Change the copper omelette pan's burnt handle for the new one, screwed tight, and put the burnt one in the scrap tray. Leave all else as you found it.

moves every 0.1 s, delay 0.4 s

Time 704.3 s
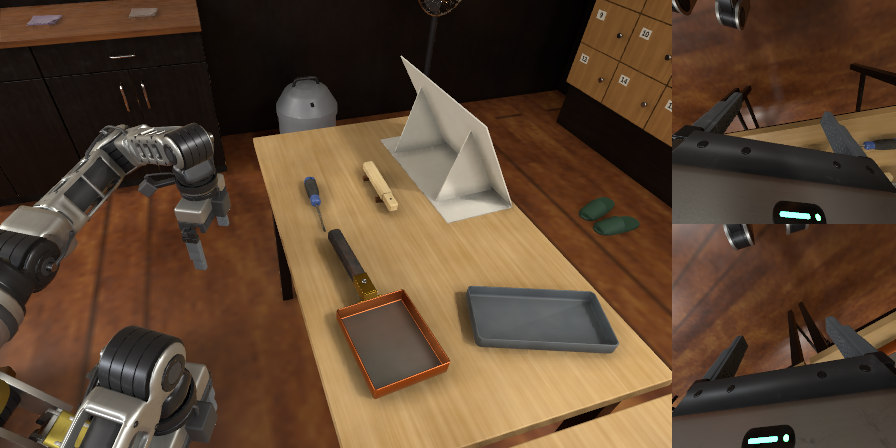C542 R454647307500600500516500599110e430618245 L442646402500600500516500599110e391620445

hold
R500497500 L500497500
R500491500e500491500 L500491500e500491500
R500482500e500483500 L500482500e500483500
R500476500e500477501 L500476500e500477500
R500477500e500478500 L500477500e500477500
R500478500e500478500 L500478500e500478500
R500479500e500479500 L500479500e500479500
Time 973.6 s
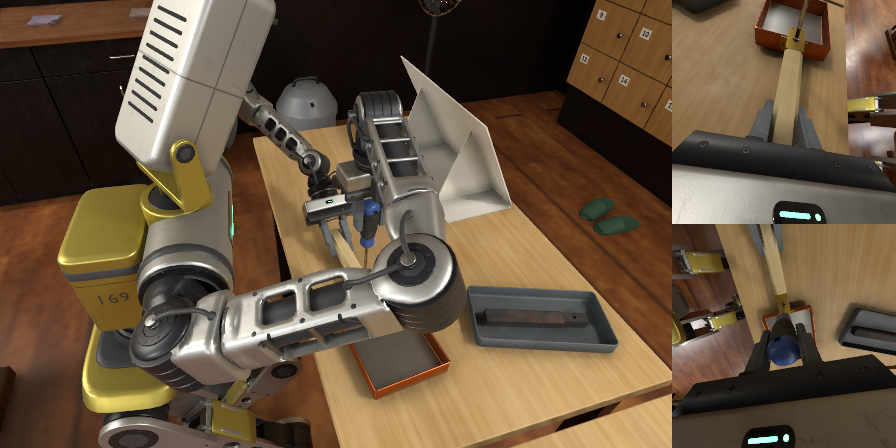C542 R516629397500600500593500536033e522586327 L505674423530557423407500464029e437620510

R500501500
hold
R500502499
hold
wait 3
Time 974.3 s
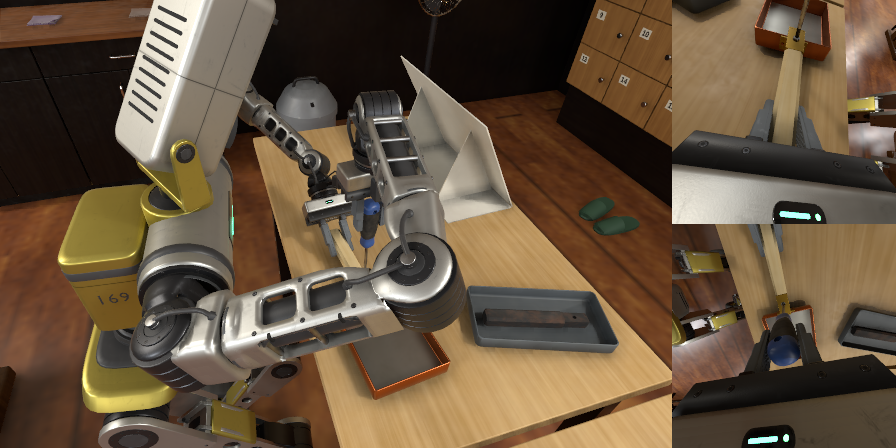C542 R516629397500600500593500536033e522586327 L505674423529557423407500464029e437620510

hold
R500501500
hold
R500502500
hold
R501502500
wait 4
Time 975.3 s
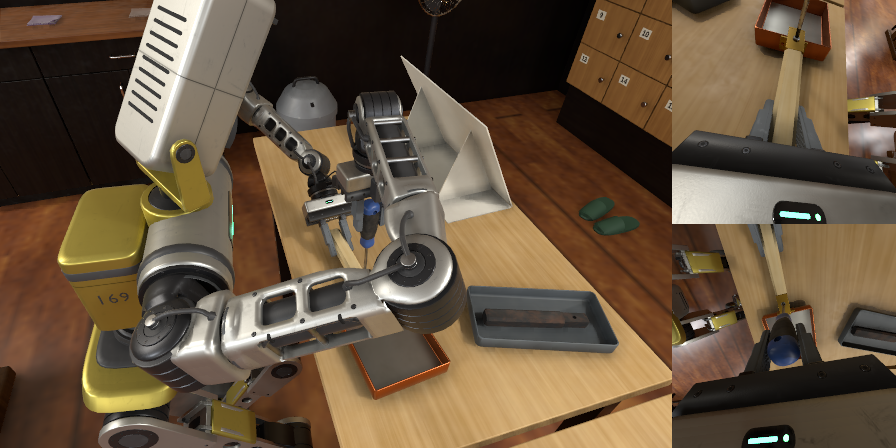C542 R516629397500600500593500536033e522586326 L505674423530557423407500464029e437620510

R500501500
hold
R499502500
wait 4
R500501500
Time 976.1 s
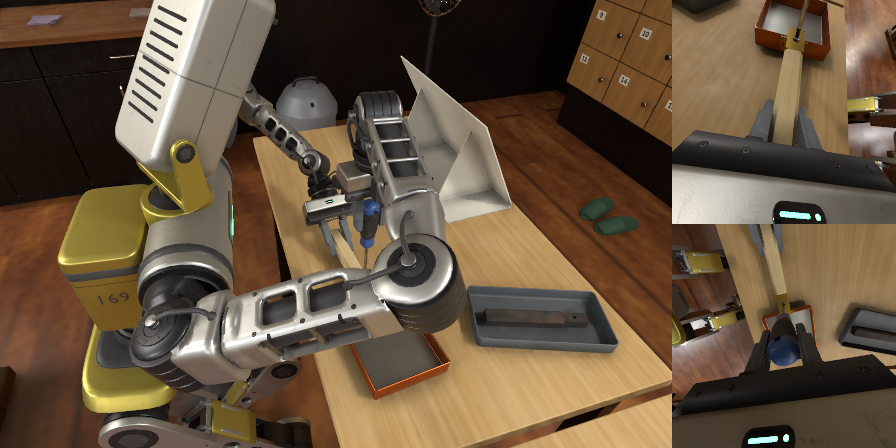C542 R516629397500600500593500536033e522586326 L505674423530557423407500464029e437620510

hold
R501502500
hold
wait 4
R500499500
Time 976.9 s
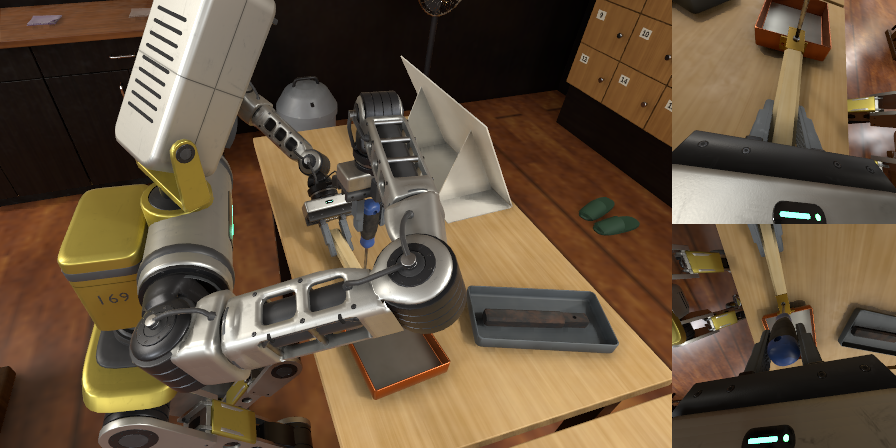C542 R516629397500600500593500536033e522586326 L505674423530557423407500464029e437620510

hold
R499498499501500499500
R499497499
hold
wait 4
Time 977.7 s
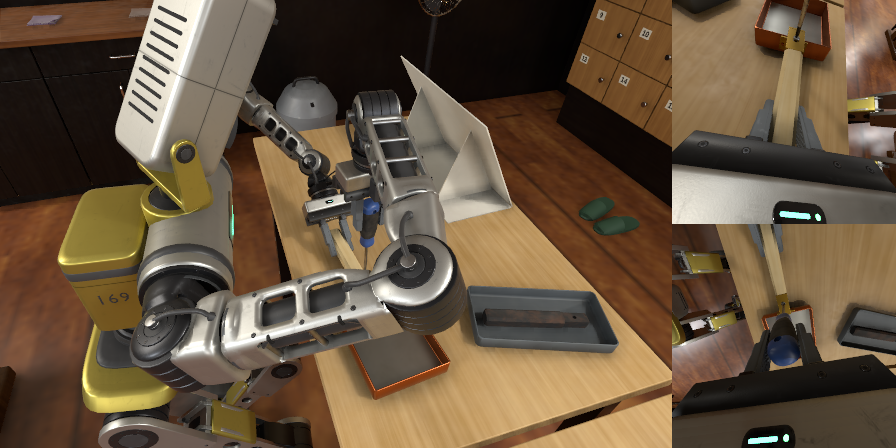C542 R515628397500600501593499536033e522585326 L505674423529557423407500464029e437620510

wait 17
R499499500
hold
hold
R500500501
hold
hold
hold
hold
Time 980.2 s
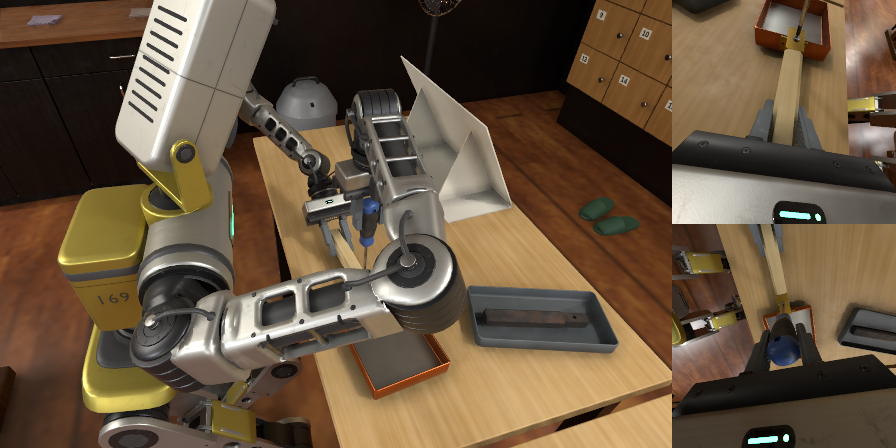C542 R515628397500600501593499536033e522585326 L505674423529557423407500464029e437620510

hold
R500501499
R500503499
R500503500
R500502500
R500503500
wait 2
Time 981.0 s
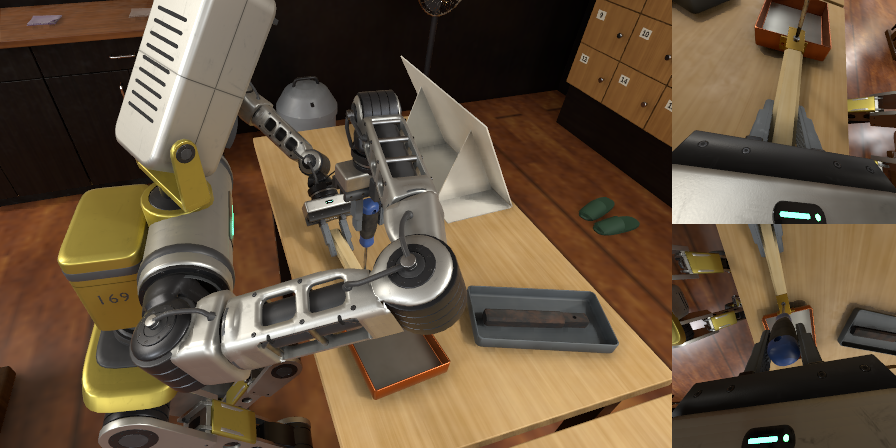C542 R515629397500600501593499536033e522586326 L505674423529557423407500464029e437620510

R501500500
hold
R500500500
hold
hold
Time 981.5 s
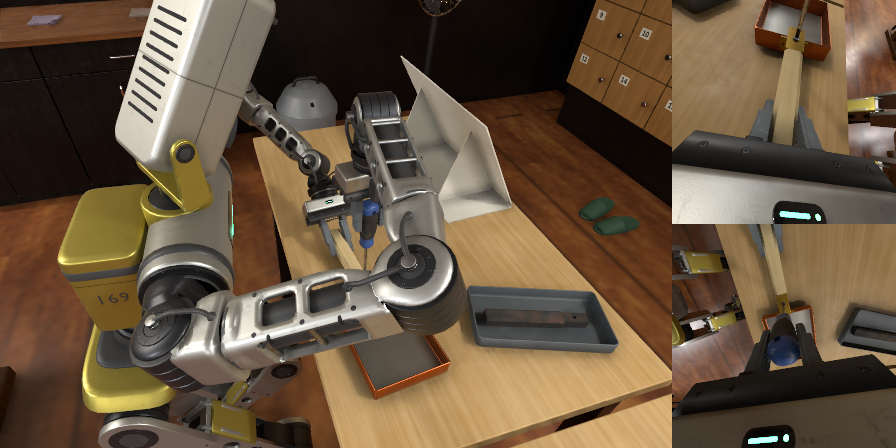C542 R515629397501600501593499536033e522586326 L505674423530557423407500464029e437620510

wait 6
R500501500
hold
R500502500
R500502500500502500500
R500502500500505500500
R500502500500507500500
R500502500500508500500
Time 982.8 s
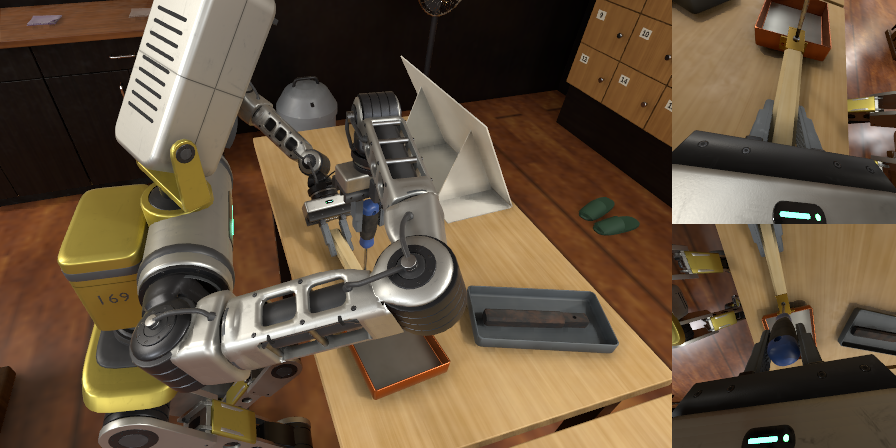C542 R515629397500600501593499536033e522586326 L505674423529557423407500464029e437620510

R500502500500509500500
R500502500500509500500
R500501500500508500500
R500501500500508500500
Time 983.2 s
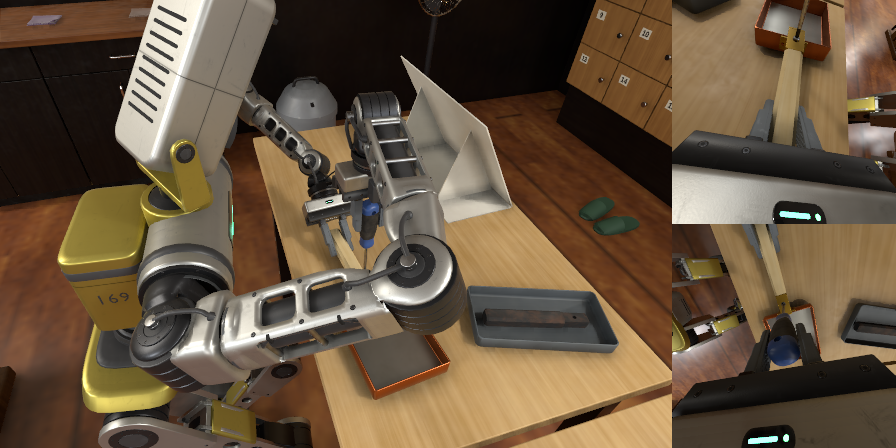C542 R515629397501600501595499530033e522585326 L505674423530557423407500464029e437620510

R500502500500508500500
R500502500500508500500
R500501500500508500500
R500501500500508500500
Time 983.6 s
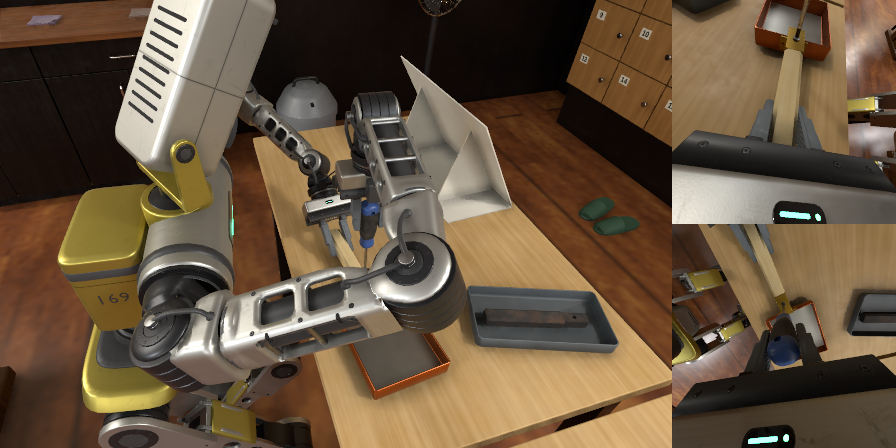C542 R515629397501600500599499517033e522585326 L505674423529557423407500464029e437620510

R500502500500509500500
R500502500500509500500
R500501500500508500500
R500501500500508500500
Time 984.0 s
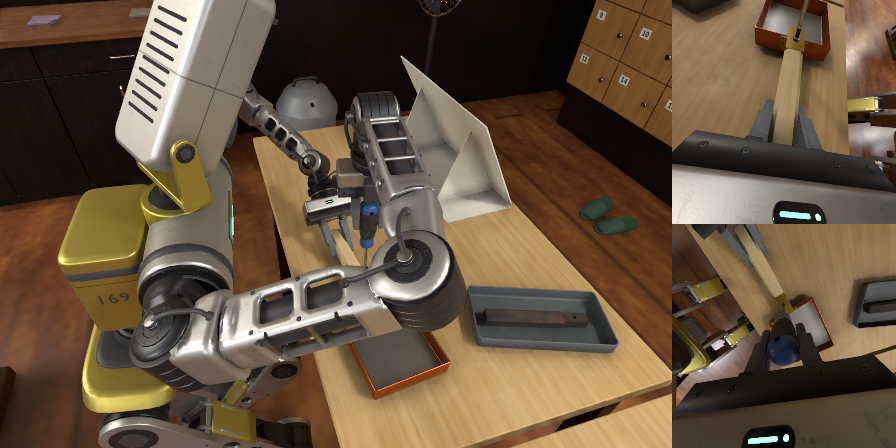C542 R515629397501600500600499505033e521584326 L505674423529557423407500464029e437620510

R500501500500508500500
R500501500500508500500
R500501500500508500500
R500501500500508500500
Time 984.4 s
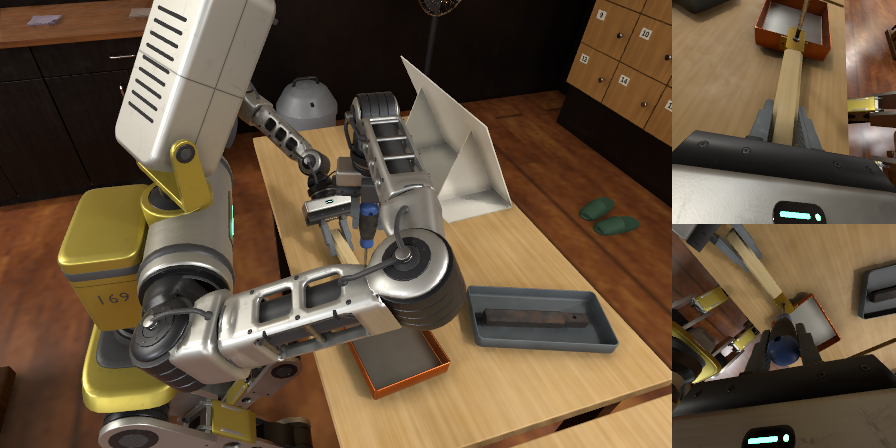C542 R515629397501600500600499494033e521583326 L505674423530557423407500464029e437620510

R500500500500497500500
hold
hold
hold
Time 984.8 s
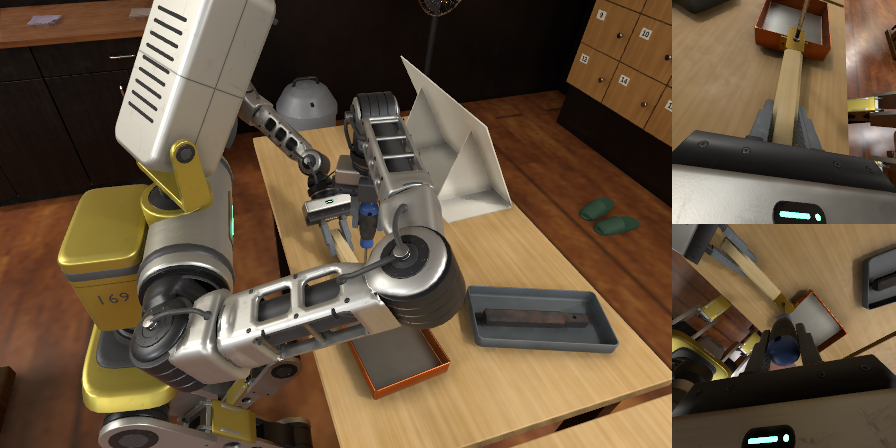C542 R515629397501600500598499481033e521582326 L505674423529557423407500464029e437620510

hold
hold
R500501500
R500502500
hold
hold
hold
R500503500
hold
R500502500
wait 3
R500503500
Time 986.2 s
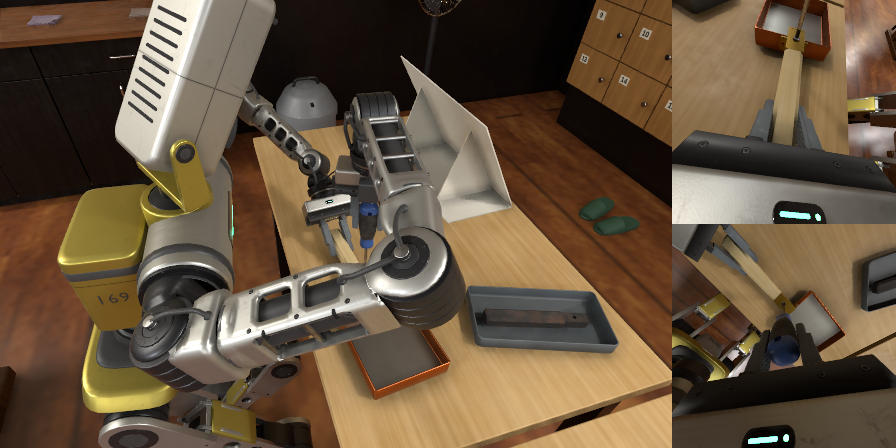C542 R515630397501600500599499485033e521583326 L505674423530557423407500464029e437620510

R500504500
R500505500
R500506500
R500506500500504500500
R500506500500511500500
R500506500500516500500
R500506500500517500500
R500506500500518500500
R502506500500518501500
R501506500500518501500
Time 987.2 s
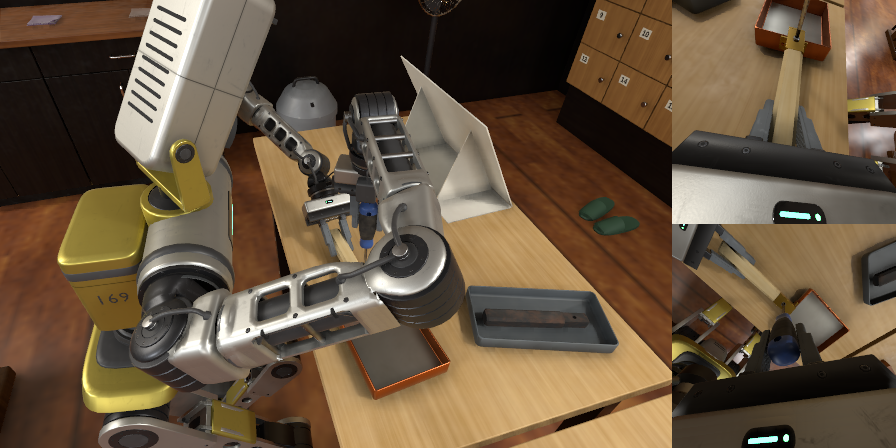C542 R515630397502600500597499474033e521582326 L505674423530557423407500464029e437620510

R500506499500518500500
R500506499500518500500
R500506499500518500500
R500506501499518500500
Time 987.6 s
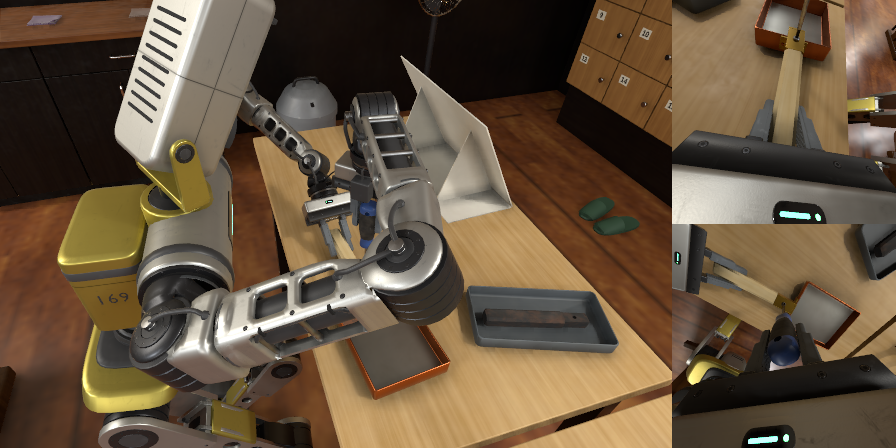C542 R515630397501600500587499450033e520581325 L505674423530557423407500464029e437620510

R500506501499518500500
R500506499500518500500
R500506499500518500500
R500506499500518500500
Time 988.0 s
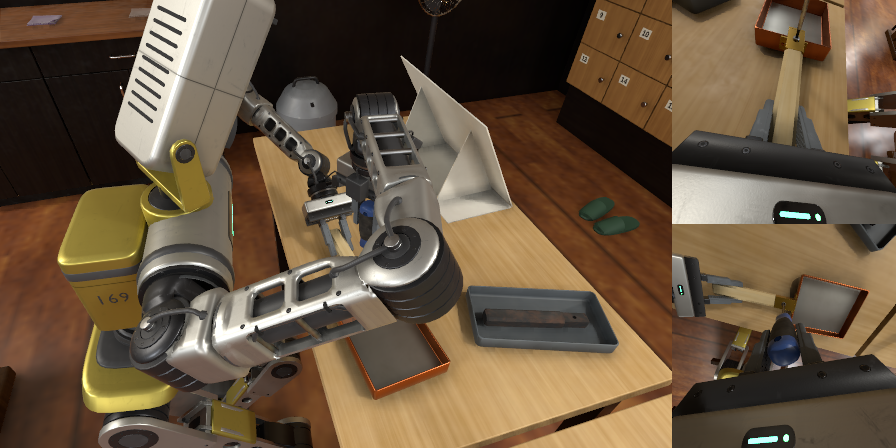C542 R515630397501600500573499431033e519579325 L505674423530557423407500464029e437620510

R501506501499517501500
R501506501499517501500
R500506499500518500500
R500506499500518500500
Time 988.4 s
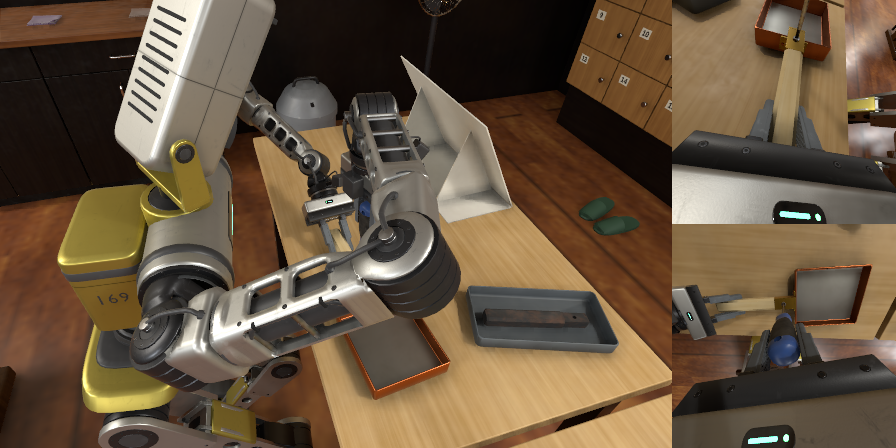C542 R515630397501600499549499413033e518577325 L505674423530557423407500464029e437620510

R500506499500518500500
R500506500499518500500
R500506499500518500500
R500506499500518500500
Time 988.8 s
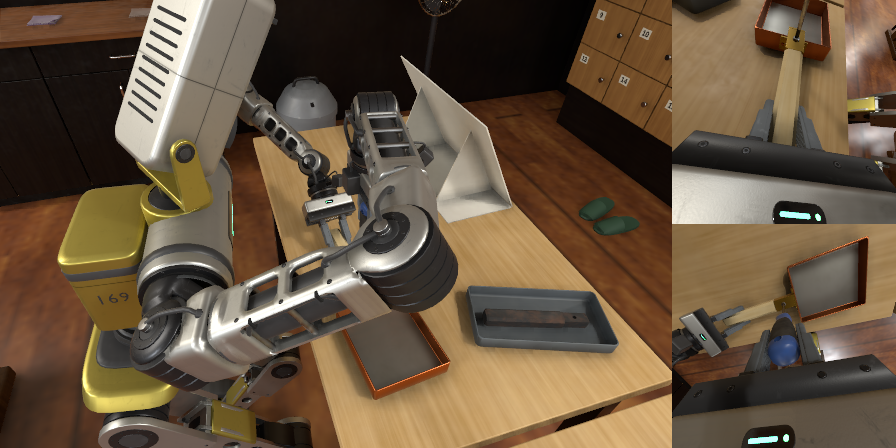C542 R515630397501600499525499403033e517575326 L505674423530557423407500464029e437620510

R499506499500518500500
R499506500499518500500
R501506500499518501500
R501506501499518501500
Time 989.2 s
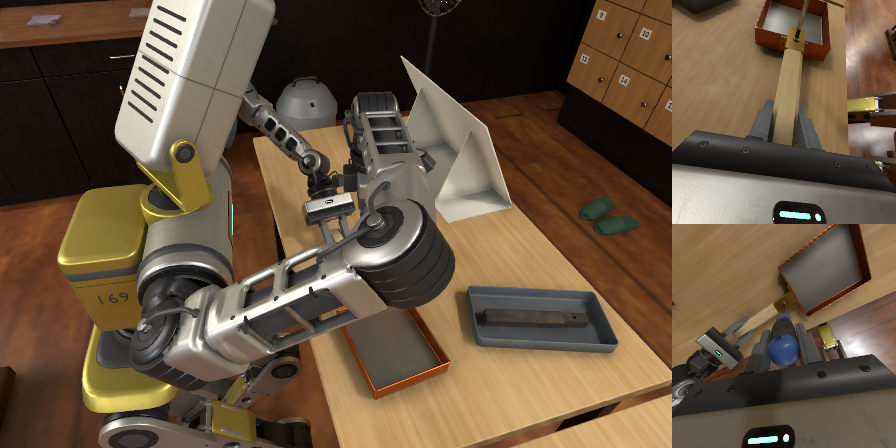C542 R515630397501600499499499400033e516573325 L505674423530557423407500464029e437620510

R501506499500518501500
R500506499500517500500
R499506499500518500500
R499506500499518500500
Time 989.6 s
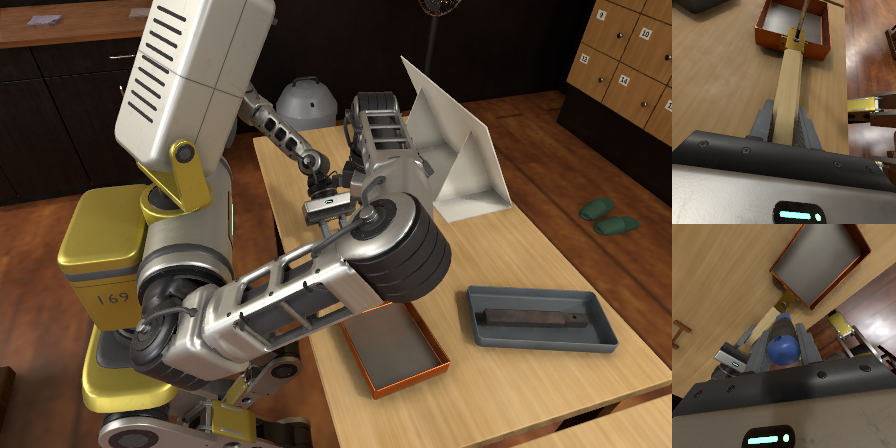C542 R515630397500600499472499404033e514571326 L505674423530557423407500464029e437620510

R499507500499518500500
R501506500499518501500
R501506499500518501500
R499506499500517500500
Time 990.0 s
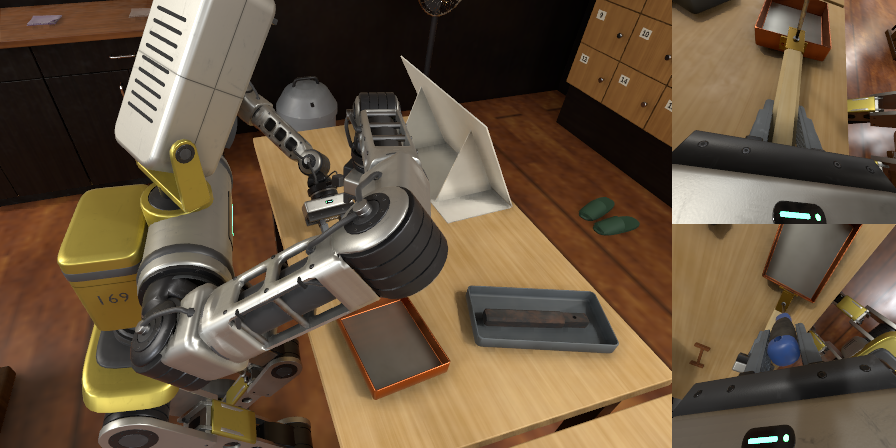C542 R515630397500600499448499414033e513570325 L505674423530557423407500464029e437620510

R499507499500517500500
R499506501499518500500
R501506500499518501500
R501506499500518501500
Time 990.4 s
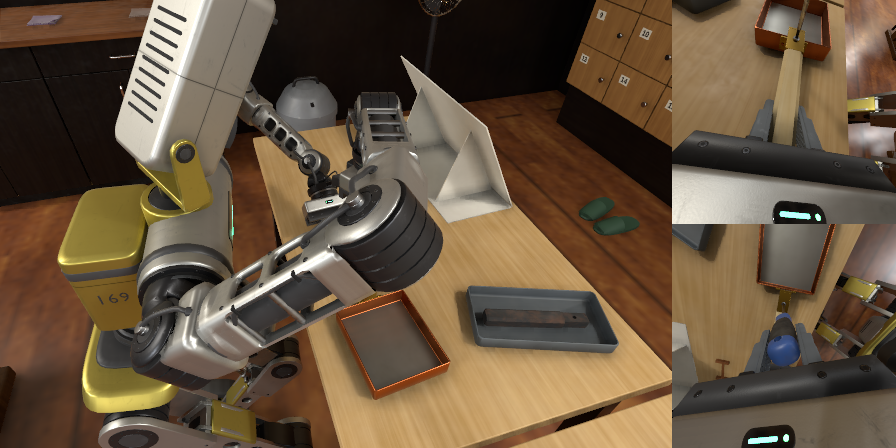C542 R515630397499600499428499431033e511568326 L505674423530557423407500464029e437620510

R499506499500518500500
R499506499500518500500
R499506501499518500500
R501507500499518501500
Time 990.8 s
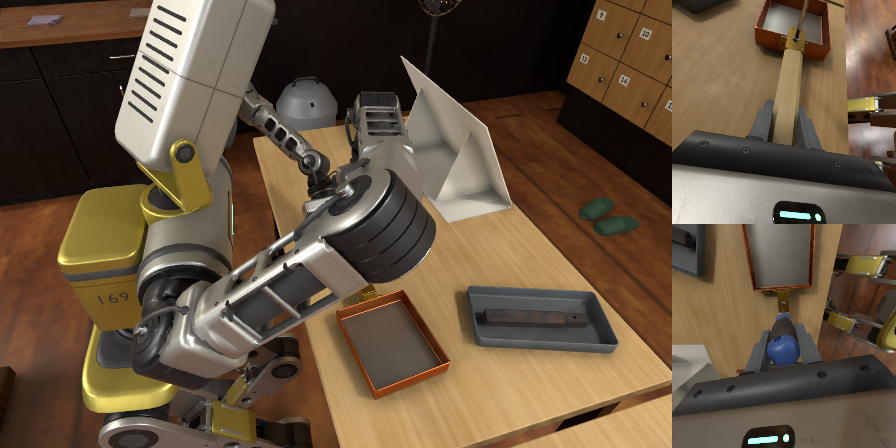C542 R515630397499600499412499452033e510565327 L505674423530557423407500464029e437620510

R500507499500517501500
R499506499500516500500
R499506499500515500500
R501506500499514501500
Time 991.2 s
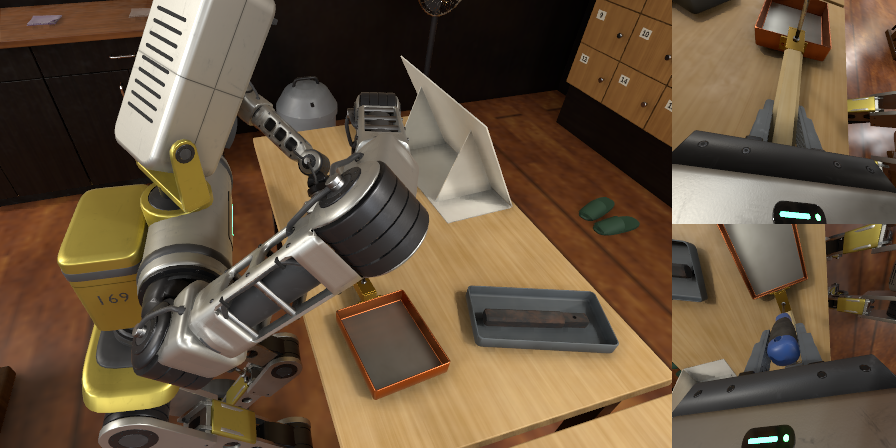C542 R515630397500600499403499477033e508563327 L505674423530557423407500464029e437620510

R501506500499514501500
R499506500499514500500
R498505499500511499500
R499500499
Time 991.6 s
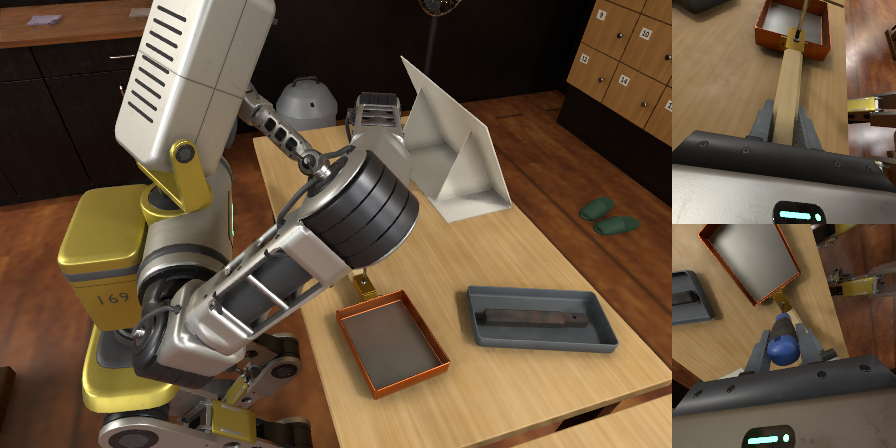C542 R515630397499600500400499500033e505561327 L505674423530557423407500464029e437620510

R499499499500499500500
R501499501499496501500
R499499501499495500500
R499498499500497500500
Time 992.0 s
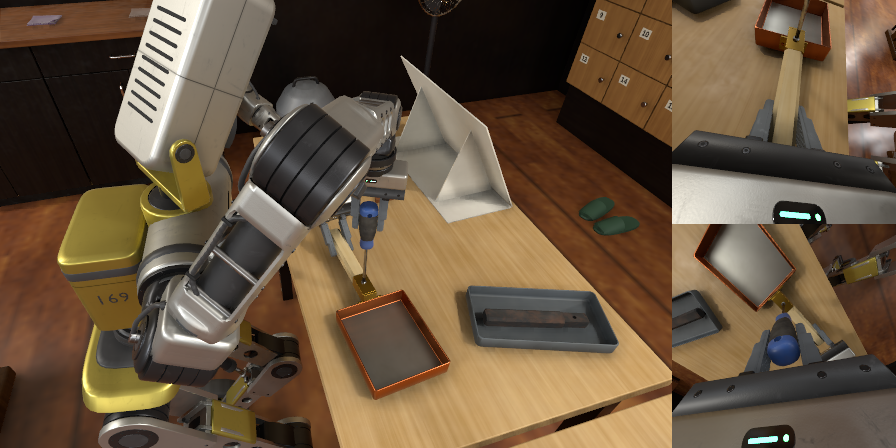C542 R515630397499600500401499517033e495552332 L505674423530557423407500464029e437620510

hold
R501497499
hold
hold
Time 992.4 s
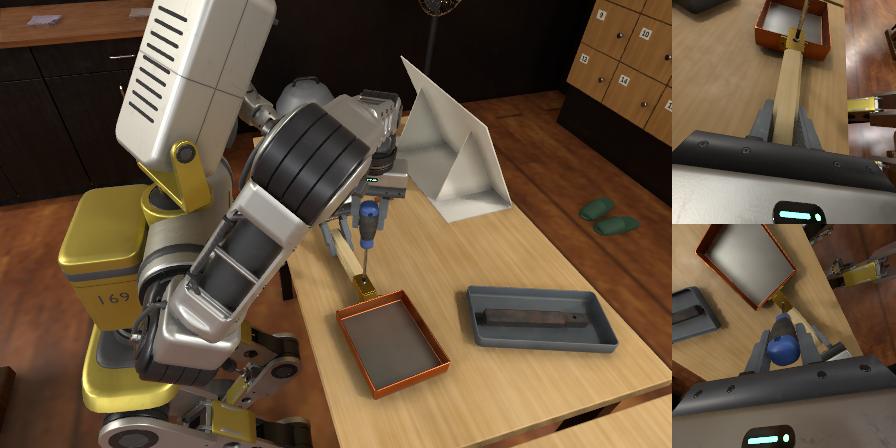C542 R515629397499600499401499513033e494552332 L505674423529557423407500464029e437620510

hold
hold
hold
hold
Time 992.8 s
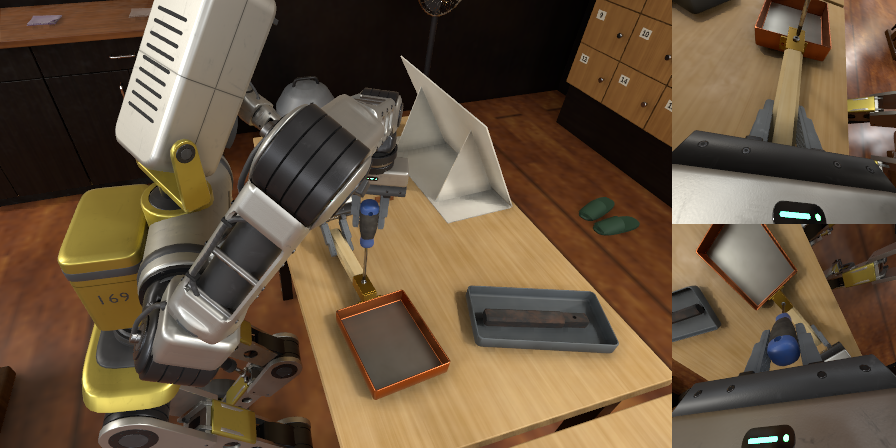C542 R515628397499600499401499512033e494552331 L505674423529557423407500464029e437620510

hold
R500499500500494500500
R500499500500477500500
R500500500500462500500
R500500499501456500500
R500500499501455500500
R500500500500455500500
R500500500500455500500
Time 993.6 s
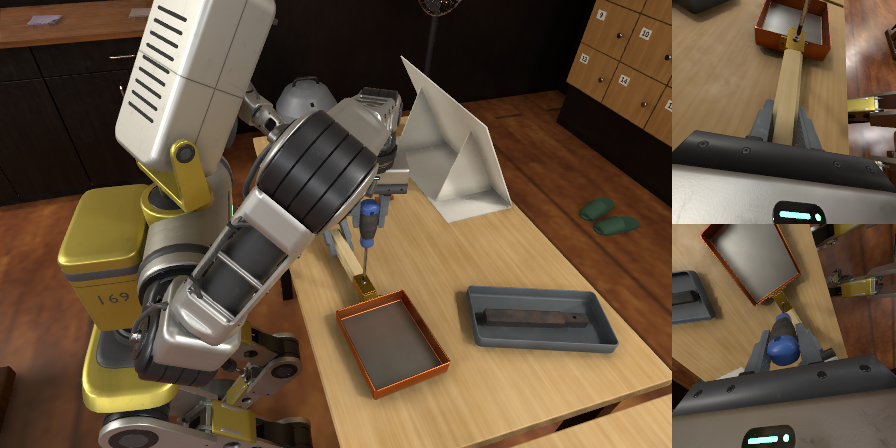C542 R515628397499600499401499489033e496553331 L505674423529557423407500464029e437620510

R500500500500454500500
R500500500500454500500
R500500501500455500500
R500500501500455500500
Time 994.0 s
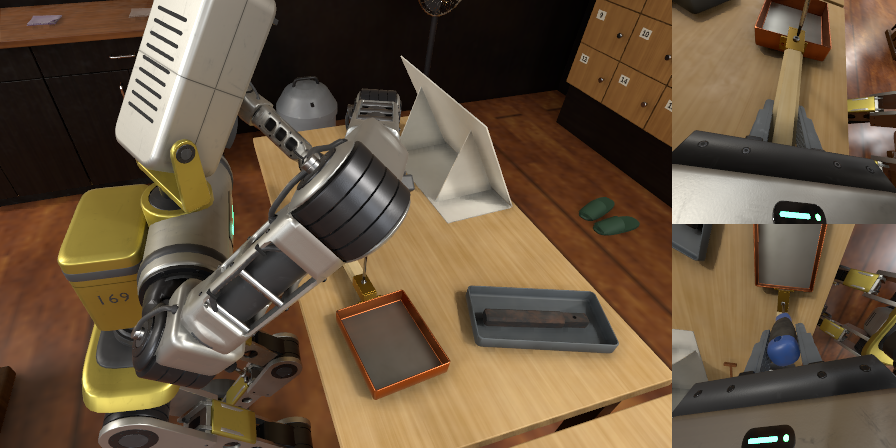C542 R515628397499600499429499429033e503559327 L505674423529557423407500464029e437620510

R500500500500455500500e509511498
R500500500500454500500
R500500500500454500500
R500500500500455500500
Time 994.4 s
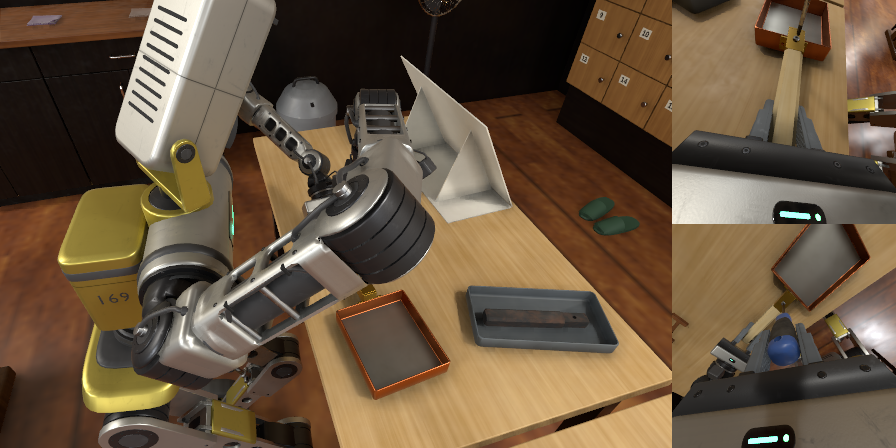C542 R515628397500600499490499401033e509565326 L505674423529557423407500464029e437620510

R499500500500455500500
R499500500500454500500
R500500500500454500500e507511499
R500500500500455500500
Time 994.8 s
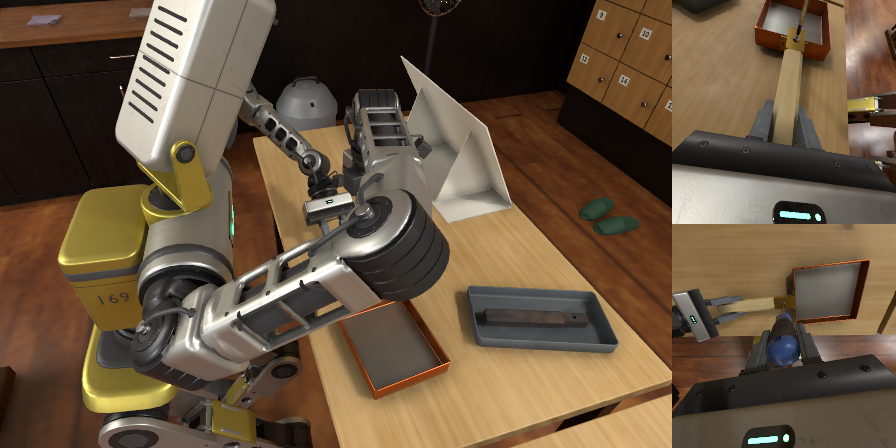C542 R515628397501600499555499417033e513570325 L505674423529557423407500464029e437620510

R500500500500455500500
R500500500500454500500
R501500500500454501500
R499500500500455500500e505510501
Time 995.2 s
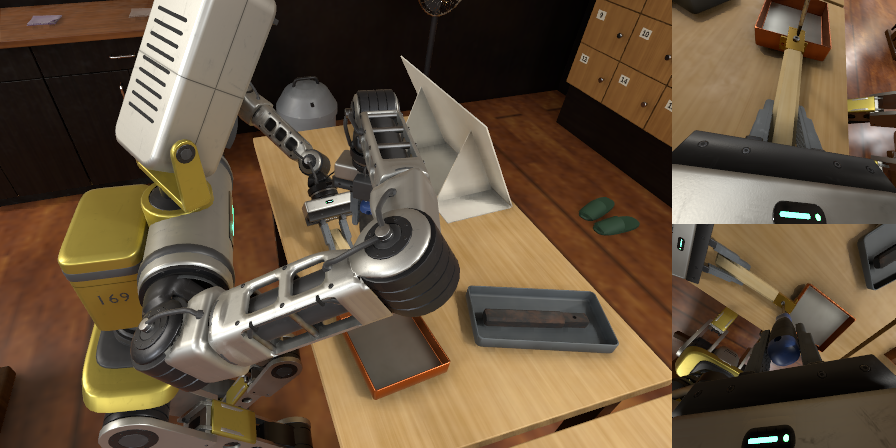C542 R515628397501600500595499470033e517576325 L505674423529557423407500464029e437620510

R499500500500455500500
R500500500500454500500
R500500500500454500500
R500500500500455500500
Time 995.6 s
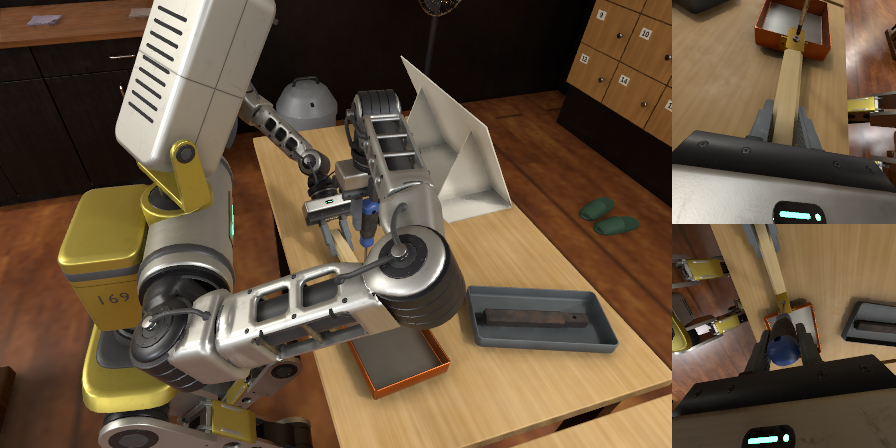C542 R515628397500600501593500537033e520581325 L505674423529557423407500464029e437620510

R499500500500455500500e503508502
R500500500500460500500
R500500500500477500500
hold
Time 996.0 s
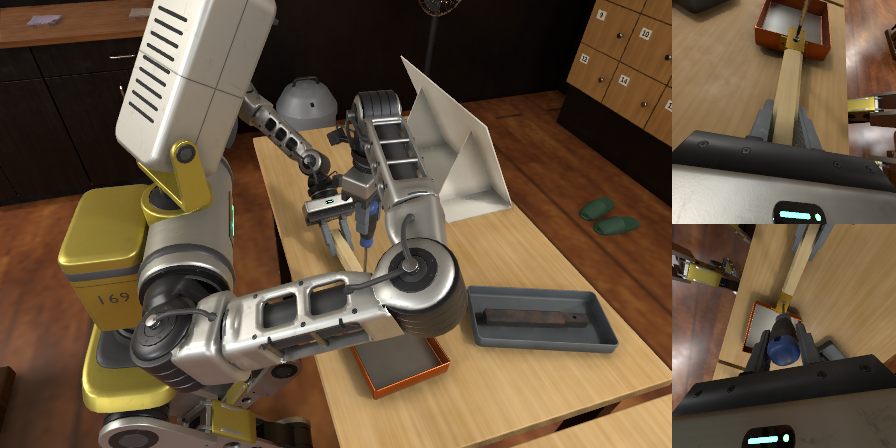C542 R515628397500600501549499587033e522586325 L505674423529557423407500464029e437620510

R500499500500499500500
hold
hold
hold
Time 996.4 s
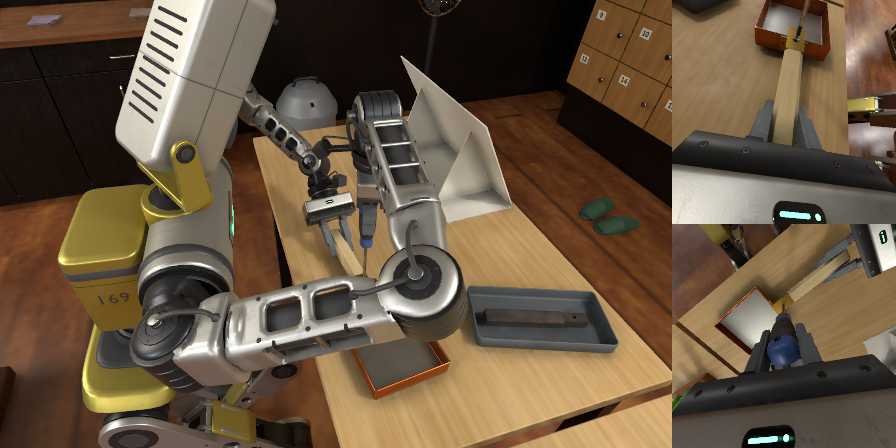C542 R515628397500600501505499600033e523589326 L505674423529557423407500464029e437620510

hold
hold
R501500500
hold
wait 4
